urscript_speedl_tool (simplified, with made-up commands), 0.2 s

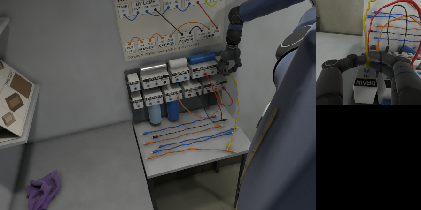R 337 818 1329, -4 99 13, -96 0 -26, 2, tips 0 -15 159, 15 7 161, -15 12 161. Base. Camera 1883, -6 61 79, 100 9 0

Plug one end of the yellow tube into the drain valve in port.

speedl(in_tool([-0.012, -0.001, 0.015, 0.01, -0.03, 0.01]), a=5)
rq_move(255)
set_thumb([0.000, 0.000, 0.000])
set_index([0.000, 0.000, 0.000])
set_middle([0.000, 0.000, 0.000])
set_base([0.000, 0.000, 0.00])
